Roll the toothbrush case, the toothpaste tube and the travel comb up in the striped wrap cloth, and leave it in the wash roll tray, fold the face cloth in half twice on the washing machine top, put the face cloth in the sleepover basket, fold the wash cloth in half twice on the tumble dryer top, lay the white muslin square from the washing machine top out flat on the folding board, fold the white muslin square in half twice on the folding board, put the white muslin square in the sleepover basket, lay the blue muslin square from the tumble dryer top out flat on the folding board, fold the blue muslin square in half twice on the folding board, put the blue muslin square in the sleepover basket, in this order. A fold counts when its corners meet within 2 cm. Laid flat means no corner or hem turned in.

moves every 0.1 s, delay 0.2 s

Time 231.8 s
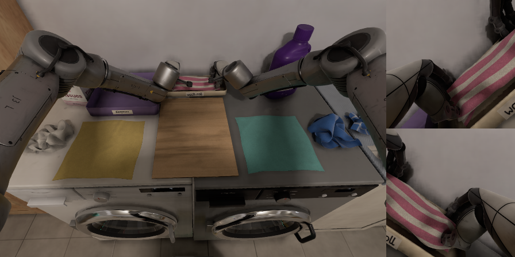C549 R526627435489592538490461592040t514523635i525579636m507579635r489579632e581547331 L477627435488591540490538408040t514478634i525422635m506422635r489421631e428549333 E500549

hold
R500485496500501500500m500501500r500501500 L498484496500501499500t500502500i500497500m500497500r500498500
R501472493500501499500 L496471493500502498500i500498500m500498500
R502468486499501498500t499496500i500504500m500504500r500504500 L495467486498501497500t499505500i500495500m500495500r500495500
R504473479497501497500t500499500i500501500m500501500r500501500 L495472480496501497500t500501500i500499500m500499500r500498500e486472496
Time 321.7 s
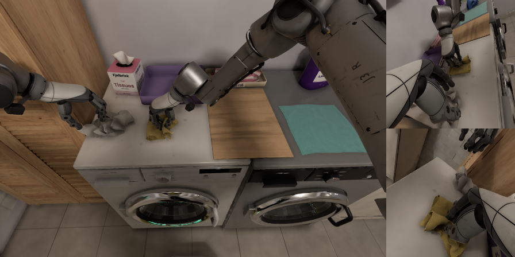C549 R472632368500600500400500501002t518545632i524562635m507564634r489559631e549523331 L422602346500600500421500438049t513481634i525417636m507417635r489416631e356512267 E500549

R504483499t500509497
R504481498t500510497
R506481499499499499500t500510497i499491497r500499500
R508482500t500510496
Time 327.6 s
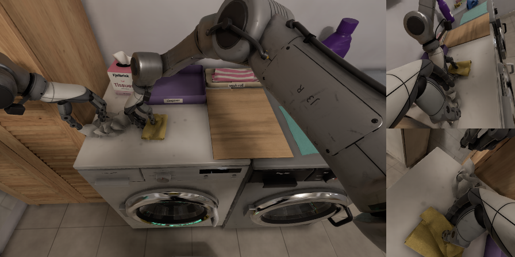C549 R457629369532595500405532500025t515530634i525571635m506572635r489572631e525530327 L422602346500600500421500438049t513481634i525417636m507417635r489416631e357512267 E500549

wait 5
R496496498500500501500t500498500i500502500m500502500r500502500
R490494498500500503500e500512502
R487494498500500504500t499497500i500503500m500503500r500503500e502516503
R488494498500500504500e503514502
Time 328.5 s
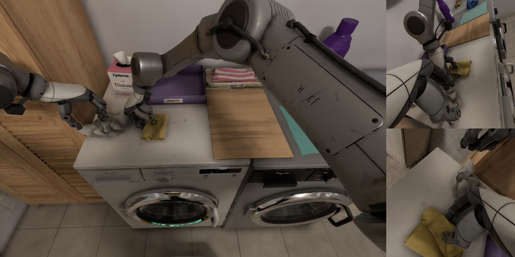C549 R456629368531595500405531500028t515529634i525573635m506573635r489574631e525530327 L422602346500600500421500438049t513481634i525417636m507417635r489416631e356512267 E500549

R490490498500500504500t499496500i500504500m500504500r500504500e503510502
R493486499500500504500t500498500i500502500m500502500r500502500e506506502
R495485499500501505500t499496500i500504500m500504500r500504500e507501502
R497485498500500505500t500498500i500501500m500501500r500501500e508499502
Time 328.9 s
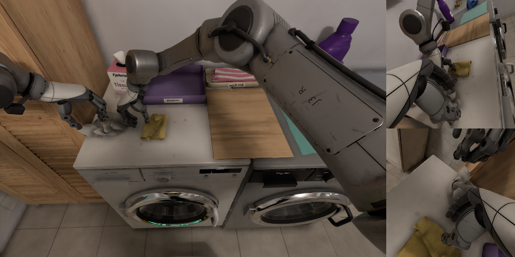C549 R450626368526597500403526500035t514525634i525576635m506577635r489577631e526534328 L422602346500600500421500438049t513481634i525417636m507417635r489416631e357512266 E500549

R501486498500500504500t499496500i500504500m500504500r500504500
R507487499500500503500t500498500i500501500m500501500r500501500
R510487499500500503500t499496500i500504500m500504500r500504500
R511486499500500503500t500499500i500501500m500501500r500501500
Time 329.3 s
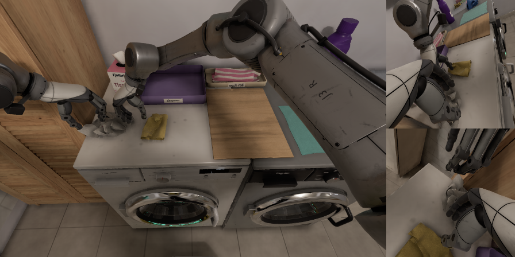C549 R448620368520598500402520500042t514522634i525580635m506580635r489580631e530532329 L422602346500600500421500438049t513481634i525417636m507417635r489416631e357512266 E500549

R511486499500500503500t499496500i500504500m500504500r500504500
R511486499500500503500t500499500i500501500m500501500r500501500
R511487499500500503500t499496500i500504500m500504500r500504500
R511488498499500503500
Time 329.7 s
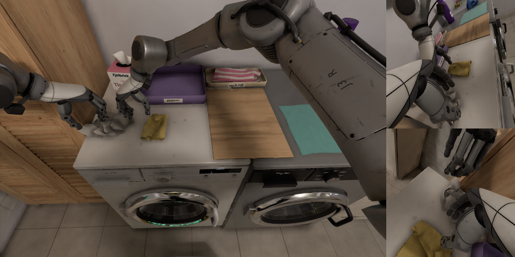C549 R452615368516599501401516500048t513519634i525583635m506583635r489584631e537527330 L422602346500600500421500438049t513481634i525417636m507417635r489416631e356512266 E500549

R508492498m500502500
hold
R500499499500500500500
R500499499
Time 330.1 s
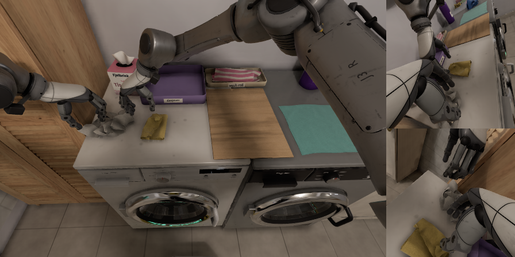C549 R455610368512599500401512501055t513515634i525586635m506587635r489587631e543524331 L422602346500600500421500438049t513481634i525417636m507417635r489416631e356512266 E500549

R501500499t500499500i500501500m500501500r500501500
R504507500500500502500t499496500i500504500m500504500r500504500
R507514501500500504500t500499500i500501500m500501500r500501500
R508518501500500504500t499497500i500503500m500504500r500503500
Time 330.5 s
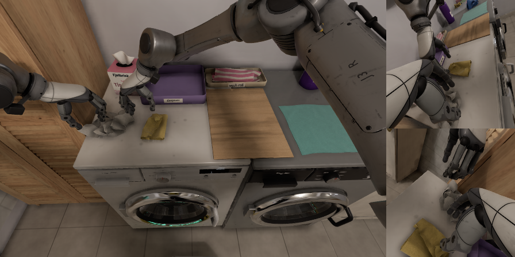C549 R455610368512599500401512501056t513515634i525587635m506587635r489587631e543524331 L422602346500600500421500438049t513481634i525417636m507417635r489416631e356512266 E500549

R507519501500500504500t500499500i500501500m500501500r500501500
R506519502501500504500t499495500i500505500m500505500r500505500
R506517502501500504500t499493500i500507500m500507500r500507500
R504510500500500503500t499492500i500508500m500508500r500508500
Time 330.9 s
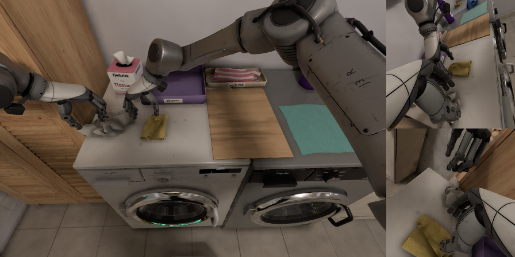C549 R457618369507600500400507500063t512512634i525590635m506591635r489591631e547531332 L422602346500600500421500438049t513481634i525417636m507417635r489416631e356512266 E500549

R502503499m500505500
Rr500502500
hold
R501500499
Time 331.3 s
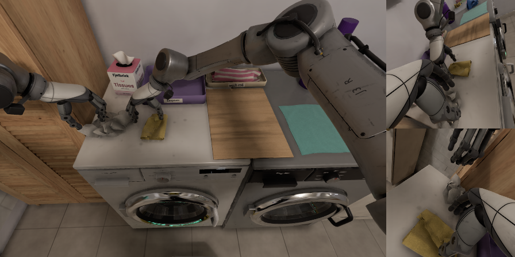C549 R458623370503600500400503500079t511504634i525598635m507598635r489599631e550536333 L422602346500600500421500438049t513481634i525417636m507417635r489416631e356512266 E500549

R501505499
R502510498
R502512498
R502512498501500500500
R501512498
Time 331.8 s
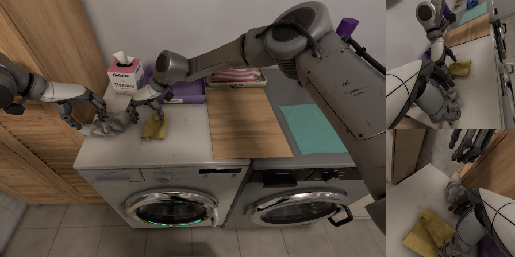C549 R458625370503600500400503500080t511503634i525599635m507599635r489599631e550538333 L422602346500600500421500438049t513481634i525417636m507417635r489416631e356512266 E500549

R501512498
R501507499
hold
hold
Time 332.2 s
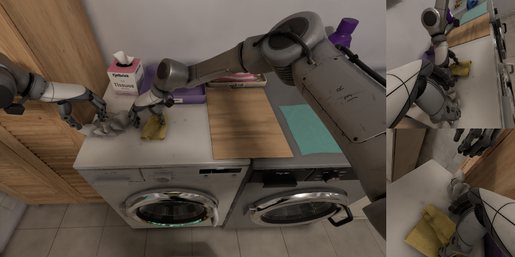C549 R459631369503600501400503500080t511503634i525599635m507599635r489599631e550542334 L422602346500600500421500438049t513481634i525417636m507417635r489416631e356512266 E500549

hold
R500499499t500502500i500497500m500497500r500497500
R499499499t500503500m500499500r500495500
R498499499t500507500i499495500m500498500r500494500
R498499499t500501500i500497500m500498500r500499500
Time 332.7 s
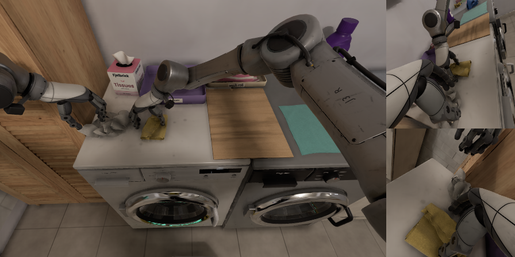C549 R458631370503600501400503500078t511504634i525597635m507597635r489598631e550542334 L422602346500600500421500438049t513481634i525417636m507417635r489416631e356512266 E500549

R498499498t500503500i500496500m500495500r500497500
R498499498t501503500i500495500m500495500r500496500
R498499499m500495500r500495500
R498499499t501503500i500495500m500495500r500496500
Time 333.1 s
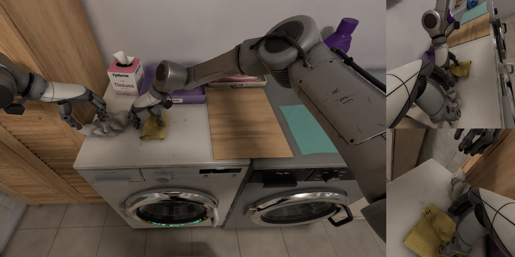C549 R457631369503600501400503500069t512508634i525592635m506594635r489593631e549543333 L422602346500600500421500438049t513481634i525417636m507417635r489416631e356512266 E500549

R498499498t501504500m500495500r500496500
R498499499t501504500i500496500m500495500r500496500
R498499499t501504500i500496500m500495500r500496500
R499499499t501504500m500497500
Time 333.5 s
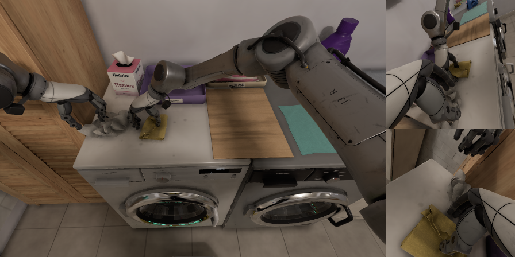C549 R456631369503600501400503500059t512512634i525587635m506588635r489587631e547543333 L422602346500600500421500438049t513481634i525417636m507417635r489416631e356512266 E500549

Rt500501500i500499500m500499500r500498500
Rt500505500i500497500m500498500r500495500
Rt500501500i500500501m500499500r500500499
Rt500502500i500499500r500499500
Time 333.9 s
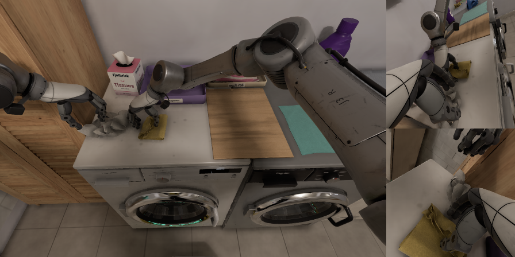C549 R455631370503600501400503500052t513516634i525584635m506584635r489584631e546543333 L422602346500600500421500438049t513481634i525417636m507417635r489416631e356512266 E500549

Ri500501500m500501500r500503500
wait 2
R499496498500500505500t500497500i500504500m500503500r500503500
R498494498500500510500t500499500i500502500m500501500r500501500
R498494499500500512500t499496500i500504500m500504500r500504500
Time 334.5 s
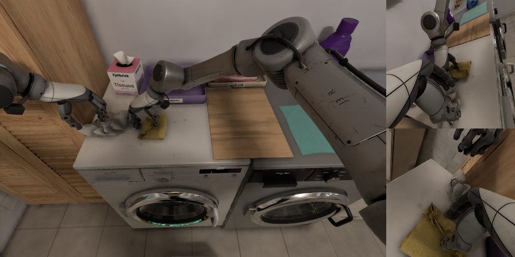C549 R455631369502600501400502500050t513518634i525583636m506584635r489584631e547543333 L422602346500600500421500438049t513481634i525417636m507417635r489416631e356512266 E500549

R498495499500500512500t500499500i500501500m500501500r500501500
R498495499500500512500t499496500i500504500m500504500r500504500
R498495498499500512500t500499500i500501500m500501500r500501500
R498495498499500512500t499496500i500504500m500504500r500504500
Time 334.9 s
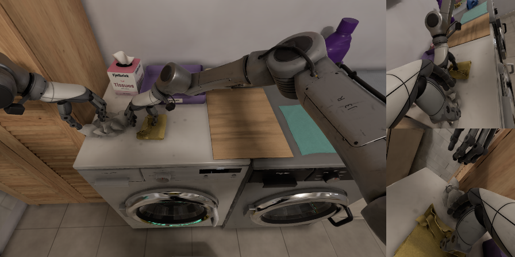C549 R453629369486599501401486500056t513515634i525587636m506587635r489588631e554550334 L422602346500600500421500438049t513481634i525417636m507417635r489416631e356512266 E500549

R497494498500500512500t500499500i500501500m500501500r500501500
R495494498500500512500t499496500i500504500m500504500r500504500
R492493498500500511500t500498500i500501500m500501500r500501500
R491493498500500511500t499495500i500504500m500505500r500505500
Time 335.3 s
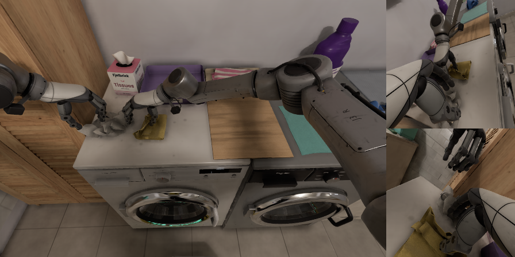C549 R450627369469595501405469500062t512512634i525590636m506590635r489591631e562560333 L422602346500600500421500438049t513481634i525417636m507417635r489416631e356512266 E500549

R491493498500500511500t500498500i500502500m500502500r500502500
R491494498500500510500t499496500i500505500m500505500r500505500
R490494498500500508500t499494500i500507500m500507500r500506500
R489496498500500505500t499491500i500509500m500509500r500509500
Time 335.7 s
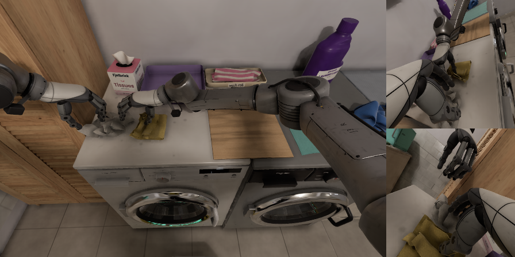C549 R446624369455589500411455500070t512508634i525594636m507594635r489595631e564571331 L422602346500600500421500438049t513481634i525417636m507417635r489416631e356512266 E500549

R488496498500501503500t498489500i500510500m500510500r500510500
R488496499500501502500t499491500i500508500m500508500r500509500
R489495499501500502500
R489494499
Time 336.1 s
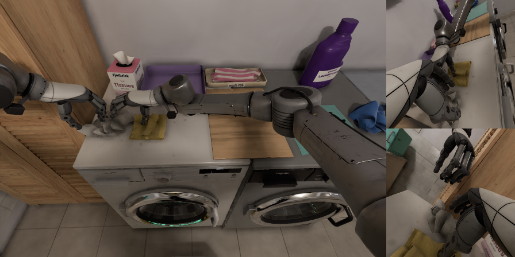C549 R440622369449586500414449501093t510496634i525606636m507605636r488606631e562576329 L422602346500600500421500438049t513481634i525417636m507417635r489416631e356512266 E500549

R491492499500500500500i500499500m500499500r500499500
R495488498500500496500i500499500m500500499r500498500
R501485499500500493500t500505501i500498501m500499500r500497500
R504484499500500491500t500501500i500498500m500498500
